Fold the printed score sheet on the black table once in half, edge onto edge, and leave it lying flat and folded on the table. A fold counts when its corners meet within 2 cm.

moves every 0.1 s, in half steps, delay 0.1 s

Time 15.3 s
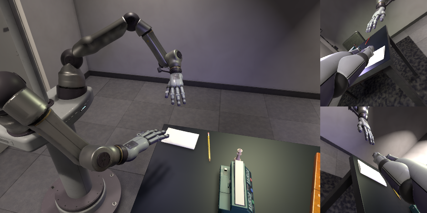C534 R482662401531592525560461570034t561614581i533658606m505670610r478660606 L513663497504596471496529596033t561386582i533342605m506330611r478340606

hold
hold
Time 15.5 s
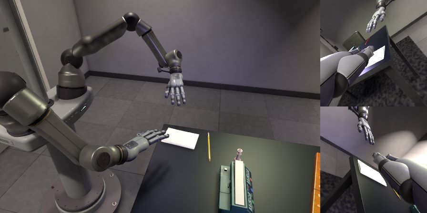C534 R482662401531592525560461570034t561614581i533658606m506670610r478660606 L513663497504596471496529596033t561386582i533341605m505330611r478340606

done
